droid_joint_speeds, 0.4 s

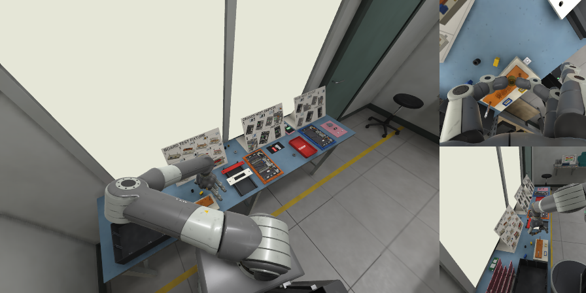R joints -63 81 -57 120 81 66 53, 472 75 122, 0 -1 -100, -62 -79 1, 12, tips 0 -21 157, 30 103 173, 0 15 160, -30 99 175. Torso joints 993. Base. Camera 14 134 1059, 62 -19 -76, -29 -96 0

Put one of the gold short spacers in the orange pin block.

[-0.16, 0.03, 0.02, 0.24, 0.17, 0.05, 0.57, 1.00, 0.000, 0.000, 0.000, 0.000, -0.007, 0.004, 0.000, 0.000, 0.000, 0.000, -0.003, 0.000, 0.003, 0.000, 0.000, 0.000]
